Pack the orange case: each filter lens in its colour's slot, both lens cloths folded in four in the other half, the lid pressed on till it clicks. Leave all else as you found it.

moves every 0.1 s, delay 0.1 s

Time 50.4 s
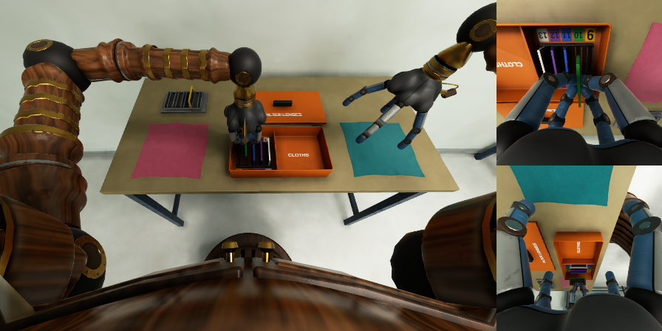C562 R605619354478597499433484428195t500390679i609500679m500609679r391500679e671577267 L499642352500600502430501428009t500514679i516499678m501485678r486501678e395568344 E500561

hold
hold
hold
hold
L499506497505502500500
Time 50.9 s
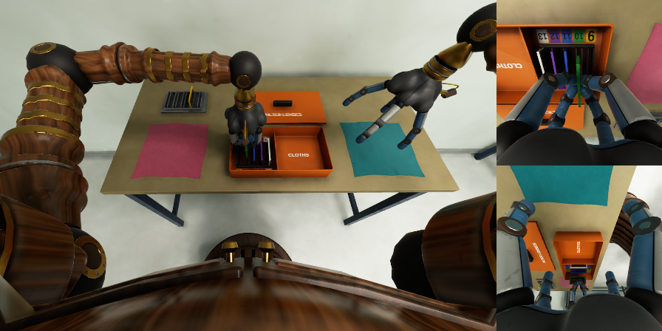C562 R605619354478597499433484428195t500390679i609500679m500609679r391500679e671577267 L499642352500600502430501429009t500514679i516499678m501485678r486501678e395568344 E500561

L499514495509503501500e505498502
L499519495509502501500
L499520496506501500500
L499519497504500500500
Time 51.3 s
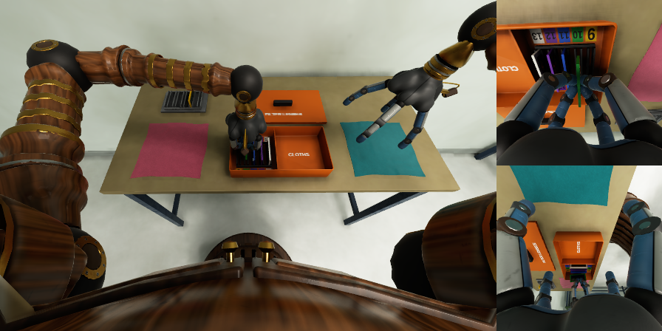C562 R605618354478597500433484428195t500390679i609500679m500609679r391500679e671577267 L499646351499599512428507431009t500514679i516499678m501485678r486501678e397567345 E500561

L499516497
L499508495501500500500
L499503492
L499500491
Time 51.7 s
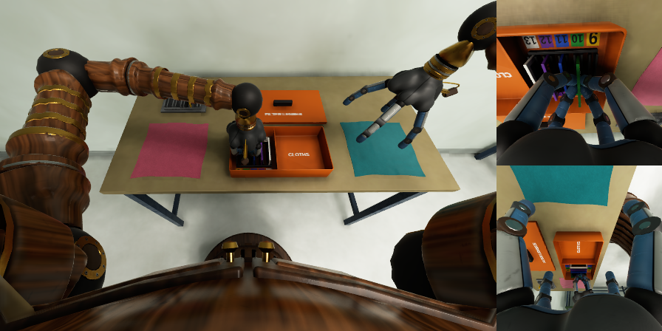C562 R605618354478597499433484428195t500390679i609500679m500609679r391500679e671577267 L499653350498599515428510431009t500514679i516499678m501485678r486501678e397571345 E500561

L499499492498500500500
L499501497494500500500
L499504502492500500500
L499505504491500500500e498506499
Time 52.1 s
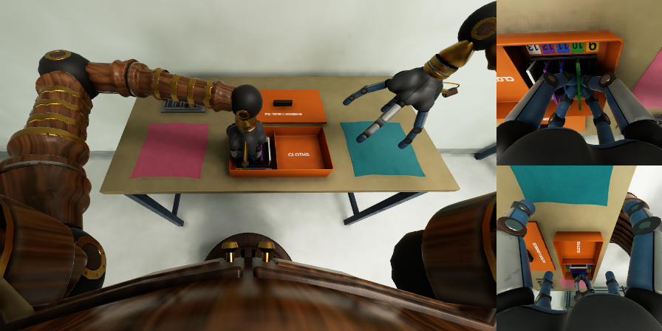C562 R605618354478597499433484428195t500390679i609500679m500609679r391500679e671577267 L499654348498599512428507431009t500513679i516499678m500485678r485501678e397573345 E500561

L499505503491500499500e500504499
L499503501494500499500
hold
hold
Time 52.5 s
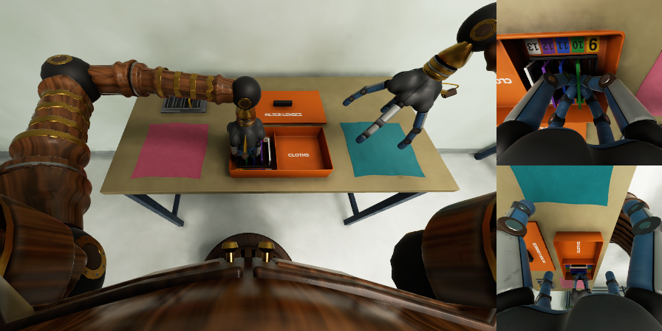C562 R605618354478597499433484428195t500390679i609500679m500609679r391500679e671577267 L500656349499600500428500431009t500513679i516499678m500485678r485500678e396575344 E500561

Lt500498499i498503499m498503499r502499500
L499501498t500499500i499501500m499501500r501500500
Lt500501500i501500500m500499500r499500500
Lt500502500i502501500
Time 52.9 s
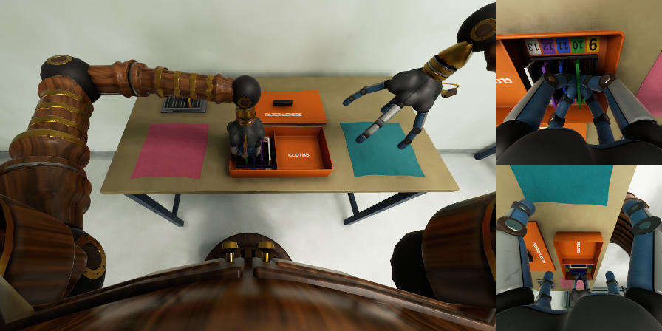C562 R605618354478597499433484428195t500390679i609500679m500609679r391500679e671577267 L500656349499600500428500431010t500513679i516498678m500484679r485500678e396575344 E500561

Lt500503500i503501500m500498500r498500500
Lt500503500i503501500m500498500r497500500
Lt500507500i505501500m500495500r494500500
Lm500494500
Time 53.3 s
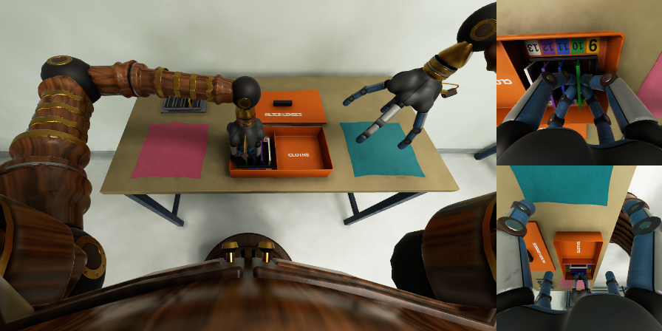C562 R605618354478597499433484428195t500390679i609500679m500609679r391500679e671577267 L500656349499600500428500431014t500516679i518498678m500482679r483501678e396575344 E500561

Lt500504500i502501501m499493500
Lm500494501r499500501
L499498499m500494501
L499489499i500501500
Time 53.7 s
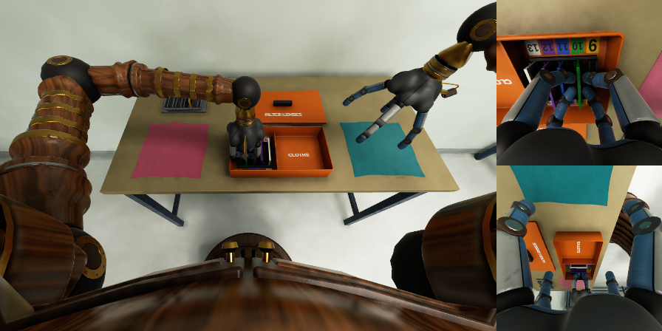C562 R605618354478597499433484428195t500390679i609500679m500609679r391500679e671577267 L499656349499600500428500431024t500522679i521499679m499478678r478500679e396575344 E500561

L498478501t500503500i503501500m501492502r497500500
L492471508t500504500i504500500m500497501r496500500
L484469517i504500500m500501500
L476474526e482482492
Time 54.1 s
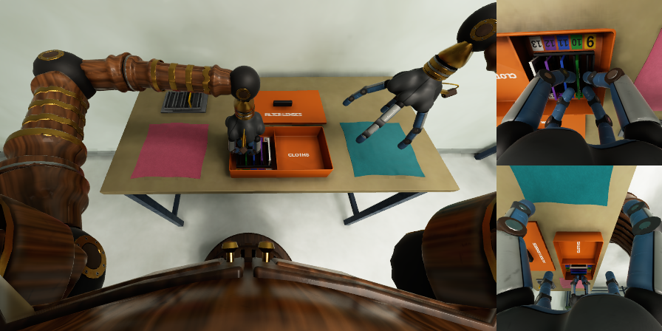C562 R605618354478597499433484428195t500390679i609500679m500609679r391500679e671577267 L497646352499600500428500431034t500525679i524500679m500472679r476500679e392569343 E500561

L471480533
L468489536500499500500
L467496537
L467498538
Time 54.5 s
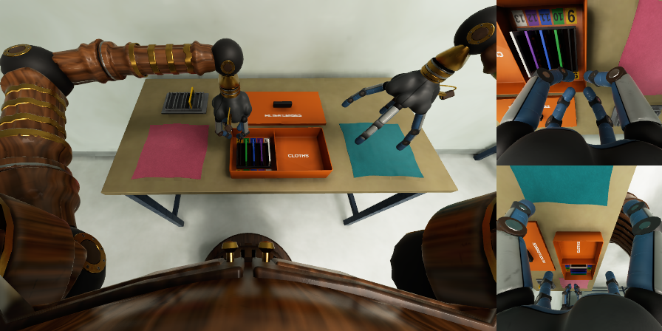C562 R605620354478597499433484428195t500390679i609500679m500609679r391500679e671578267 L486641365500600500428499430032t500526679i526500679m500474679r474501679e385567339 E500561

L467499538e488496493
L467500537501499500500
L467499537
L467498538501499500500
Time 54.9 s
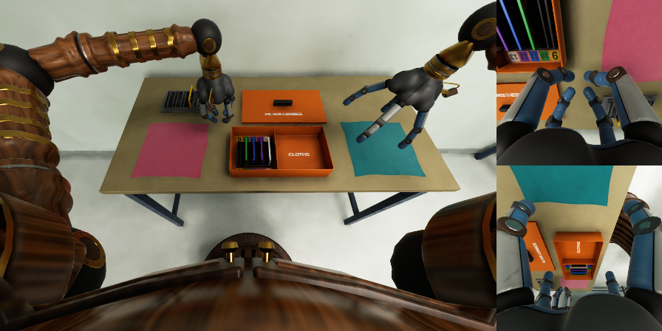C562 R605617354478597500433484428195t500390679i609500679m500609679r391500679e672577267 L472638382500600499429499430032t500526679i526500679m500474679r474500679e379564335 E500561

L467500537e497498498
L467500537
L467499538501499501500
L467500538
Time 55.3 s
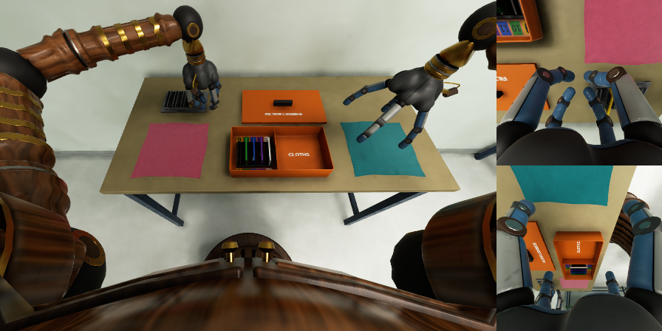C562 R606618354478597500433484428195t500390679i609500679m500609679r391500679e672577267 L455639401500600499429500429032t500526679i526500679m500474679r474501679e376564333 E500561

L467500537501499500500e506499505
Re499501503 L467500537e508499505
L467499537e511500508
L470503535
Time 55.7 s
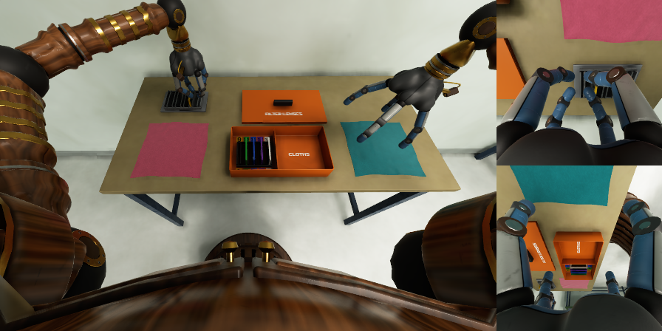C562 R606618354478597500433484428195t500390679i609500679m500609679r391500679e672577267 L443639416500600499430499428032t500526679i526500679m500474679r474500679e378564334 E500561

L473508530501499500500
L483514519
L493518507
L498512501
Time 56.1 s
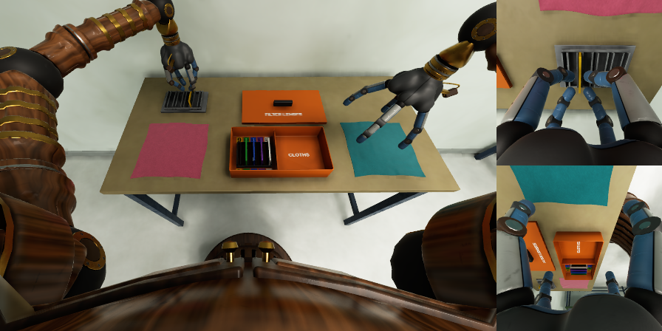C562 R606618354478597499433484428195t500390679i609500679m500609679r391500679e672578267 L431642429501600498431500428032t500526679i526500679m500474679r474500679e382567337 E500561

L499503499
hold
hold
hold
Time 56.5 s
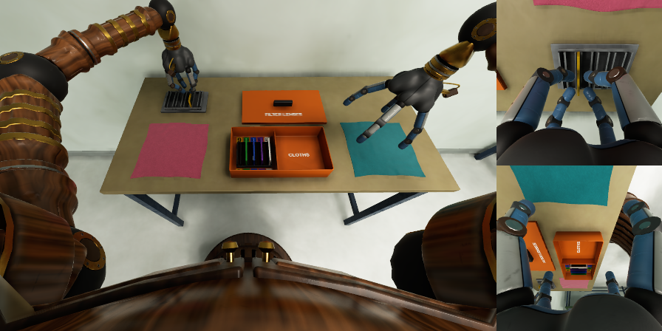C562 R606618354478597500433484428195t500390679i609500679m500609679r391500679e672578267 L431646430500600499431500428032t500526679i526500679m500474679r474500679e382569337 E500561

L500509499
L501518499501501501500e505509502
L501522499e506509503
L500519499
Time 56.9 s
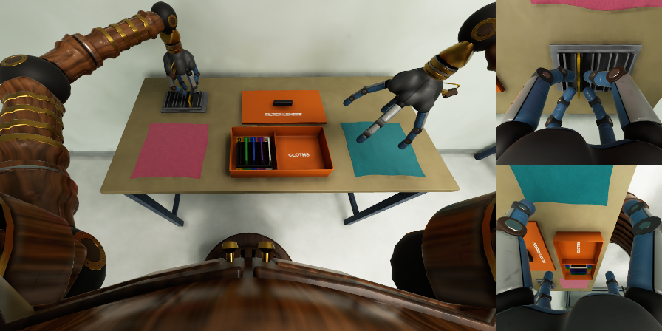C562 R606618354478597499433484428195t500390679i609500679m500609679r391500679e672578267 L431650430500600500430500428032t500526679i526500679m500474679r474501679e383571337 E500561

L499511498
hold
hold
Lt500497500i497500500m500503500r503500500
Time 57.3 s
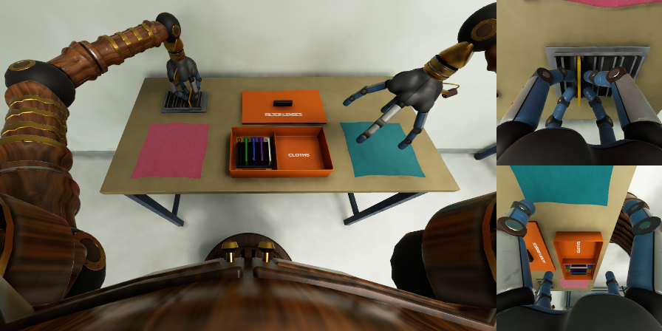C562 R606618354478597499433484428195t500390679i609500679m500609679r391500679e672578267 L431655429499600500430500428032t500526679i526500679m500474679r474500679e383573337 E500561

Lt500491500i491500500m500508500r509500500
Lt500488500i487500500m500512500r512500500
Lt500497499i497500499m500502499r503499499
Lt500495497i492500496m500508496r508499496
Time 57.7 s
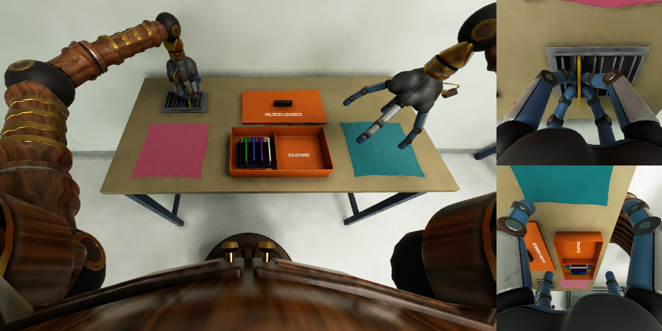C562 R606618354478597499433484428195t500390679i609500679m500609679r391500679e672578267 L431655429499600500430500428015t500517679i517500680m500482679r482500680e383573337 E500561

Lt500499500i498500499m500505500r505500500
Lt500497499i495500498m500504499r504500499
Lt500495498i492501496m500506497r507500496
Lt500492495i487501493m499510493r511499492
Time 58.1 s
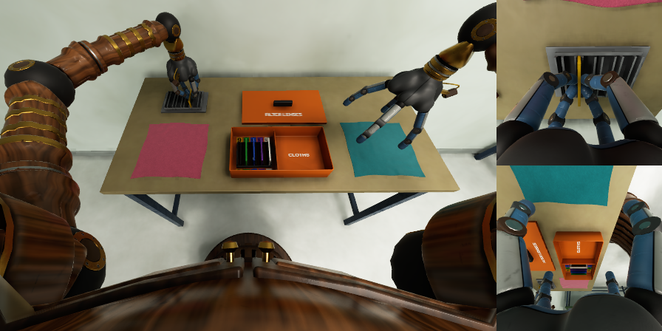C562 R606618354478597499433484428195t500390679i609500679m500609679r391500679e672578267 L431655430499600500430500428012t500516679i516499679m501484679r485501679e383573337 E500561

Li488501494r510499494
L500497499r509498495
L500487499t500494497i490502495
L499475499
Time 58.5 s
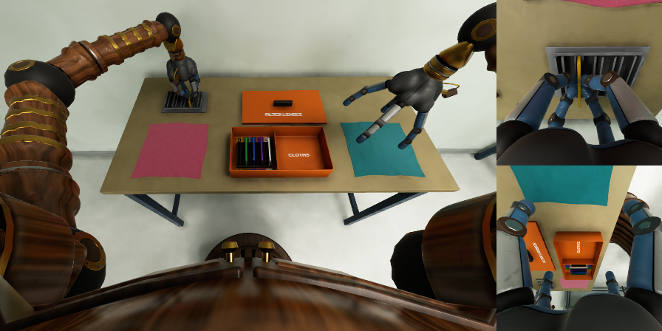C562 R606618354478597499433484428195t500390679i609500679m500609679r391500679e672578267 L432655429499600500430500428009t500514677i514499678m501486677r487501677e383573337 E500561

L499468499m498509495
L499468499e503483503
L499480499
L499493499i490504495r508497496
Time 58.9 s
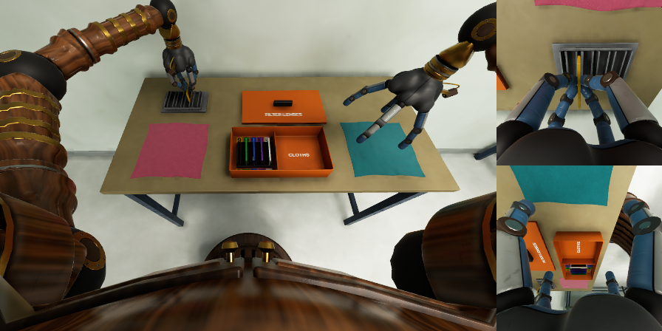C562 R606618354478597500433484428195t500390679i609500679m500609679r391500679e672578267 L432642430499600501430500428009t500515678i514499678m501486677r486501677e382566337 E500561

hold
hold
hold
hold
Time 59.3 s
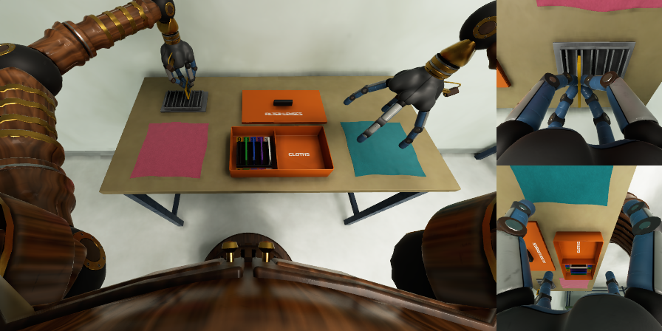C562 R606617354478597499433484428195t500390679i609500679m500609679r391500679e672577267 L432641430499600500430500428009t500515678i514499678m501486677r486501677e382565337 E500561

L505492490t500495498i492504496m497506497r506496497
L513486480t500496498i493504496m497505497r505496497
L521483470t500497498i494505497m497504498r504495498
L527484462i495504497m497503498r503496498e490493493
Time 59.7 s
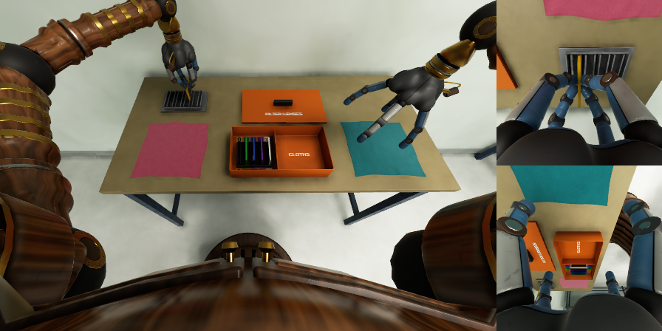C562 R606617354478597499433484428195t500390679i609500679m500609679r391500679e672577267 L436637424499600501430500428010t500515678i514499678m501486677r486501677e380563335 E500561

L530489458500500499500t500497499i496504498r503496499e491492493
L531494457t500498499m497503499r502496499
L532498456
L532498457i496504498
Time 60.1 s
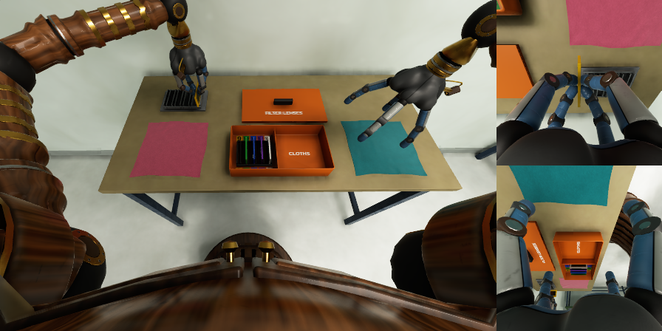C562 R606616354478597499433484428195t500390679i609500679m500609679r391500679e672577267 L450631406499600502430501428011t500515678i514499678m501485678r486501678e375559332 E500561

L532500456500500499500m497503498r502497499e501501501
L532500456i497503498e504499503
L532500455e507499505
L532500456e510502507
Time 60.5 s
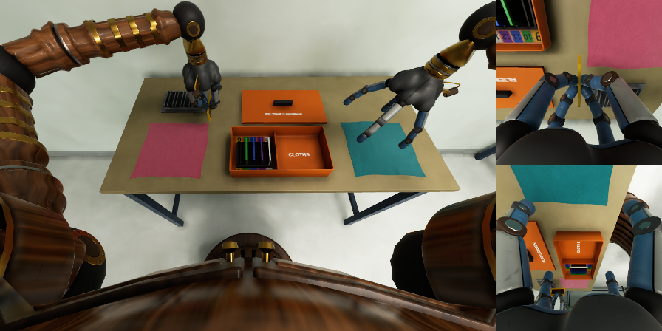C562 R606618354478597499433484428195t500390679i609500679m500609679r391500679e672577267 L466633385499600503430502428011t500515678i514499678m501485678r485501678e375560332 E500561

L532499457m497502499e511502508
L532500456e515502510
L532500455500500500500e516501511
L532500457e521501513
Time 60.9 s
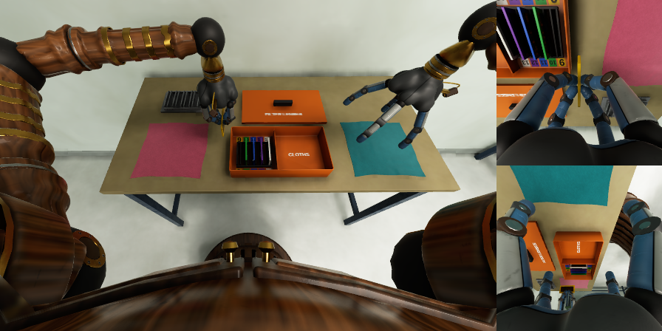C562 R606618354478597499433484428195t500390679i609500679m500609679r391500679e672577267 L481633366499600503430502428011t500515678i515499678m501485678r485501678e381559336 E500561

L529504461e521504513
L523509467e519507511
L514515479e511511507
L506519489e506514504
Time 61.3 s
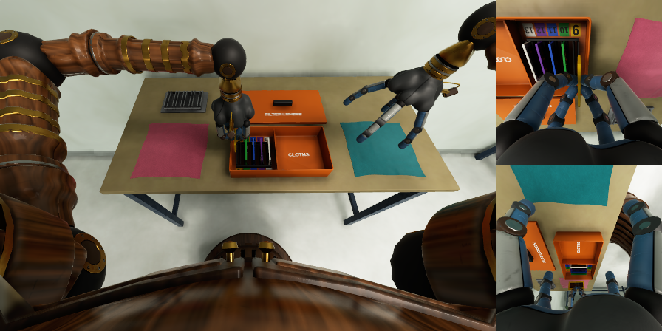C562 R605618354478597499433484428195t500390679i609500679m500609679r391500679e671577267 L491636353499600503430502428011t500515678i515499678m501485678r485501678e387560340 E500561

L501511496
hold
L499499499
hold
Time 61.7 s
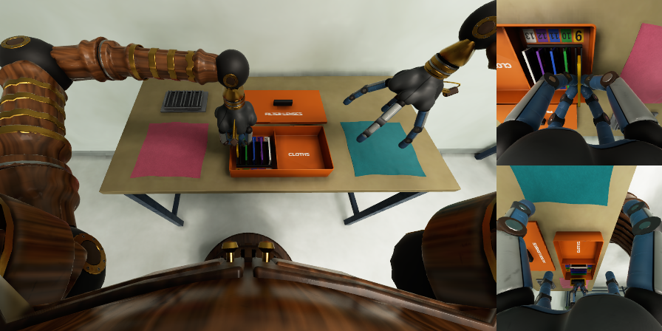C562 R605617354478597499433484428195t500390679i609500679m500609679r391500679e671577267 L492640352499600503430501428011t500515678i515499678m501485678r485501678e389563341 E500561

hold
hold
L499507497504500500500
L499514495508499500500
L500519495508499500500
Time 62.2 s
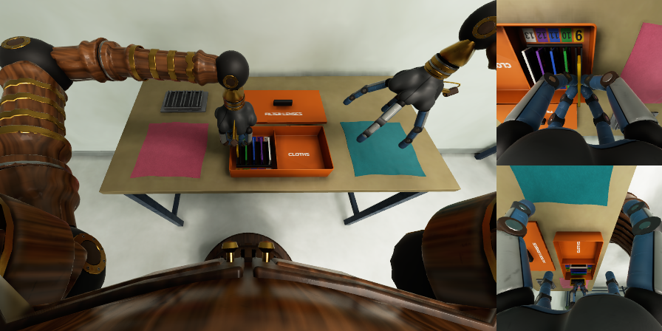C562 R605617354478597499433484428195t500390679i609500679m500609679r391500679e671577267 L492642351499600505430503428011t500515678i515499678m501485678r485501678e388564341 E500561

L500520496506500500500
L499518497504500500500e502507501
L499515498503500500500
L499509495
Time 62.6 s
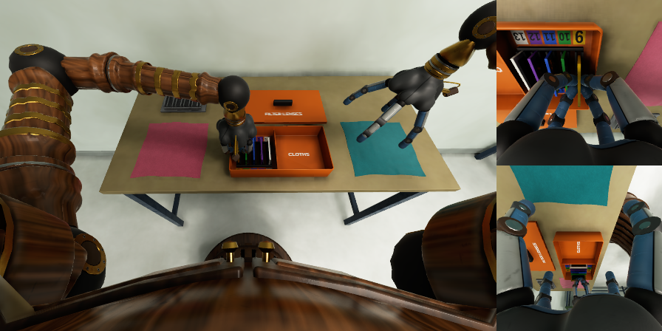C562 R605617354478597499433484428195t500390679i609500679m500609679r391500679e671577267 L492651351499599515431510428011t500515678i515499678m501485678r485501678e390568341 E500561

L499503492
L499500491499500499500
L499499492498500499500
L499501497496500500500
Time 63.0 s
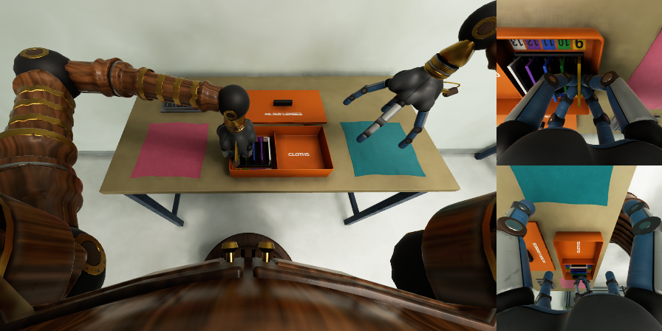C562 R605618354478597499433484428195t500390679i609500679m500609679r391500679e671577267 L492653348499599515431510428011t500515678i515499678m501485678r485501678e389569341 E500561

L499503501494500500500
L499502501494500500500
L499502501496500500500
hold
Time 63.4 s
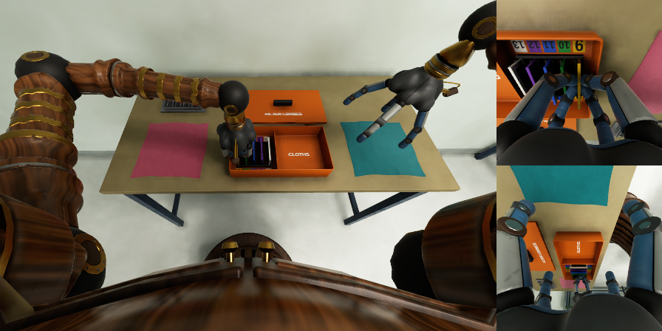C562 R605618354478597499433484428195t500390679i609500679m500609679r391500679e671577267 L492654348499600507431505428011t500515678i514499678m500484678r485500678e389571341 E500561

hold
hold
Lt500499499i499502499m499502499r501499499
Lt500501500i500501500m500501500r501500500
Li501500500m500499500r499500500
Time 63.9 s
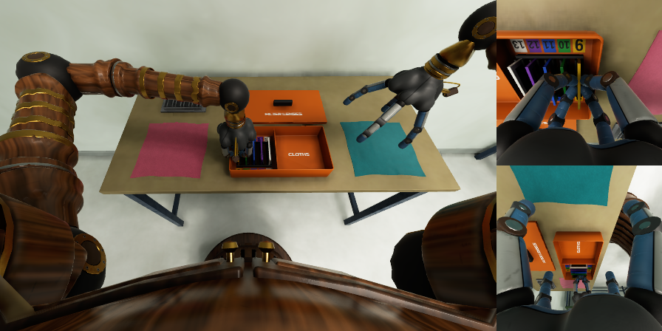C562 R605618354478597499433484428195t500390679i609500679m500609679r391500679e671577267 L492654349499600507431504428011t500515678i515498678m500484678r485500678e389571341 E500561

Lt500502500i502500500m500498500r498500500
Lt500502500i503501500m499497500r497500500
Lt500502500
Lr497500501
